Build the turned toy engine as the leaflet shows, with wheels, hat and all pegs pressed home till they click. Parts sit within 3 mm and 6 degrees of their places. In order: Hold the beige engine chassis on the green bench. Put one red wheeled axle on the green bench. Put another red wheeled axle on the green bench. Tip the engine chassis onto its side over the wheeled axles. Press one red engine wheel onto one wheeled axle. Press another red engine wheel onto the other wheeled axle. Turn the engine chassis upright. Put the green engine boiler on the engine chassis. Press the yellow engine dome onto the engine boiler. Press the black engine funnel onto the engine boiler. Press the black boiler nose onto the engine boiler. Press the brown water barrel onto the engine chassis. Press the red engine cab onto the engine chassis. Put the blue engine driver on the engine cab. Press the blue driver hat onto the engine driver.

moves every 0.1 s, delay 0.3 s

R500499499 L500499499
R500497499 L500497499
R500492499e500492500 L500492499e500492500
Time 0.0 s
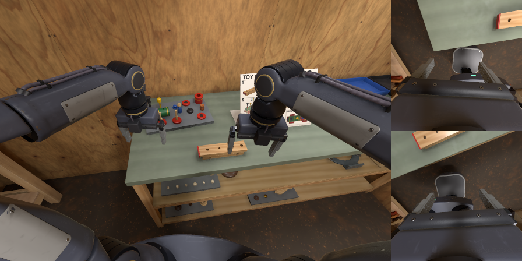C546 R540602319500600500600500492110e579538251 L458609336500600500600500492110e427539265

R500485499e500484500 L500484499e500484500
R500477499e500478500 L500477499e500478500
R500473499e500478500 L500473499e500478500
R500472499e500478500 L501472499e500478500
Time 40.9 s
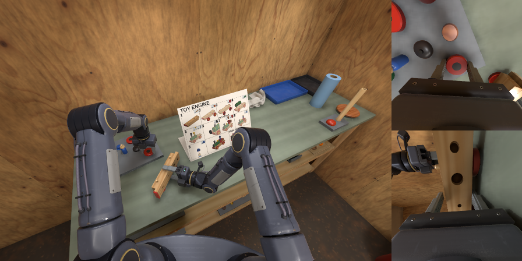C546 R462683349407518533516598494066e542599325 L435685381500600500600500494051e434574321

hold
hold
hold
L503495493
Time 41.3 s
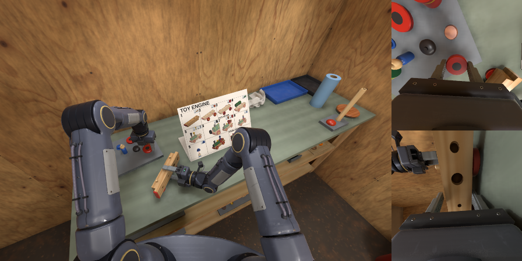C546 R462683349407517533516598494066e542599325 L435681381500600500600500494051e435572320

L505489486
L510481476500500499500
L514476468499500498500
L517473461499501498500
L517474457499501498500
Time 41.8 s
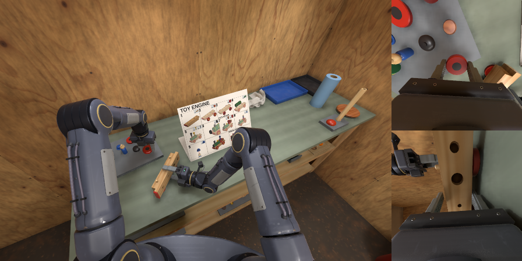C546 R462683349407518533516598494066e542599325 L436678378500600500600500494051e435569318

L519476454499501498500
L520480452499501497500
L521484451
L520489451498500498500
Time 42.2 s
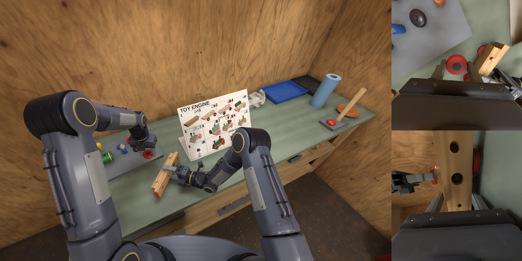C546 R462683349407517533516598494066e542599325 L444667360503600499600497493051e434554303

L518496455498501498500
L515503462499501498500
L511510475
L508514487500500499500
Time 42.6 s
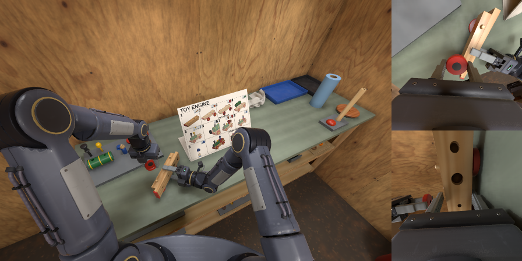C546 R462683349407517533516598494066e542599325 L452663340506600498599493492051e434546291

L505513495
L503510497
hold
L501501499
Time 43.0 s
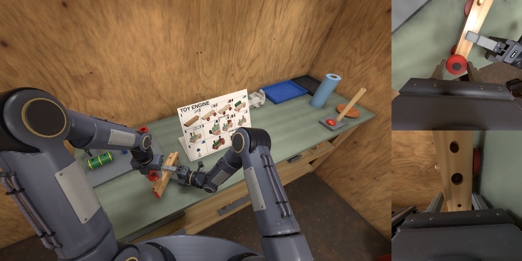C546 R462683349407518533516598494066e542599325 L455668334508600498599492492051e435546292

hold
hold
hold
hold
hold
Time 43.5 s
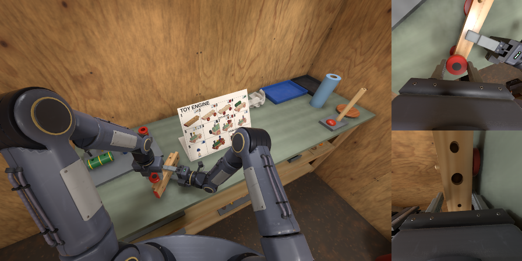C546 R462683349407517533516598494066e542599325 L456669333508600498599492492051e435546293

L501501499
L502503499501500501500
L502507498
L502510498
L501510498
L500509498
L500506498
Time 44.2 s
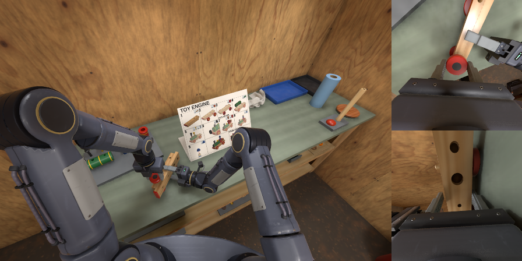C546 R462683349407517533516598494066e542599325 L456671333507600498599493492051e436547294

L501504498
hold
L501500499
hold
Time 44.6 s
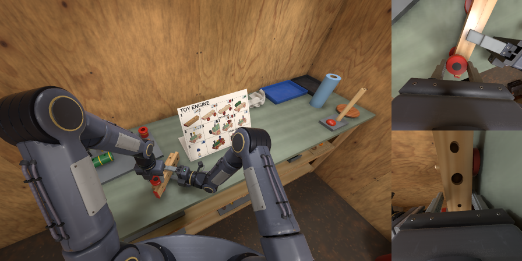C546 R462683349407518533516598494066e542599325 L456675333507600498599493492051e437548297

hold
L501502499
L501505499
L501506499
L501506499
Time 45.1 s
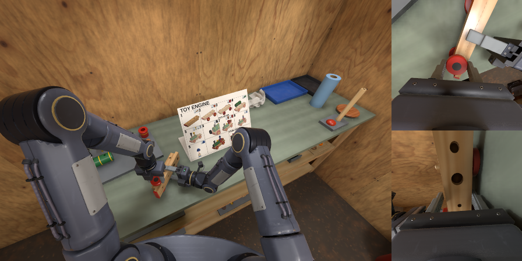C546 R462683349407518533516598494066e542599325 L456676333507600498599493492051e437549298

L501506499
R500499499
L500503499
L500499499
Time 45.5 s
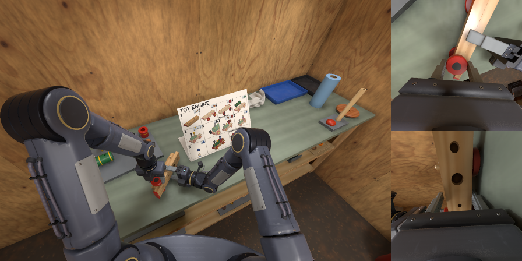C546 R462683349407518533516598494067e542599326 L456677333507600499599493492051e438549299

L500496499
L500494500
hold
L501496499
R501500499
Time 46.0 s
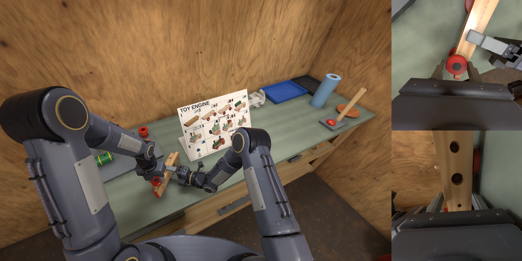C546 R463683349407518533516598494066e542599325 L456676333507600498599493492051e438549298

hold
hold
hold
L501500500
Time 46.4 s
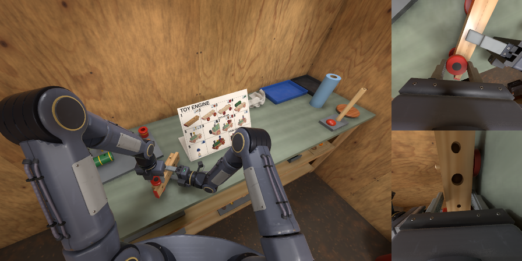C546 R462683349407517533516598494066e542599325 L456675333507600498599493492051e437549297

L501501500
L501502499
L500502499500500500519
hold
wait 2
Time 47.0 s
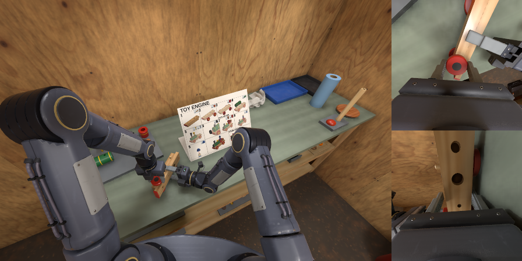C546 R463683349407518533516598494066e542599325 L457676333507600498599493492051e438549298

hold
hold
L501499498
L500494498
